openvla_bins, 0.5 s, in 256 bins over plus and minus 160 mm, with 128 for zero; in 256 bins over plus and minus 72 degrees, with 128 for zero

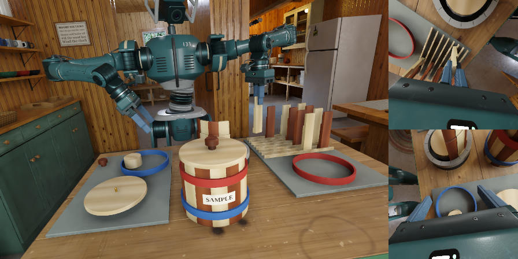R -158 -20 731, 61 73 31, 11 31 -94, 110. L 251 -109 813, 8 95 31, -42 -25 87, 8. Base. Camera 372, -8 -94 -32

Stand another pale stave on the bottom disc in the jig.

128 128 128 128 128 128 255 64 135 119 125 95 118 0 128 128 128
